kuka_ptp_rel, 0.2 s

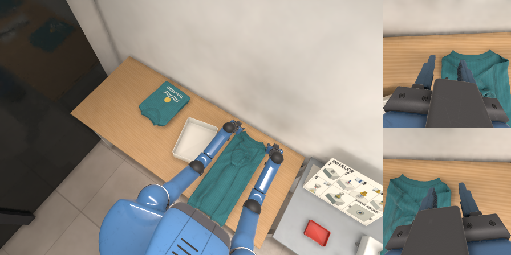R joints -4 44 65 6 -70 -9, 806 -141 954, 61 14 -78, 23 -97 0, 46. L joints -6 47 59 6 -68 -9, 817 115 950, 61 -16 -78, -25 -97 1, 46. Torso joints 631. Base. Camera 77 12 2388, 34 24 -91, 56 -83 0

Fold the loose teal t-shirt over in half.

R: PTP_REL {A1 0.00, A2 0.30, A3 0.07, A4 -0.02, A5 -0.39, A6 0.04}
L: PTP_REL {A1 0.01, A2 0.28, A3 0.08, A4 -0.01, A5 -0.39, A6 0.04}
SET_torso({t1 -12.2})
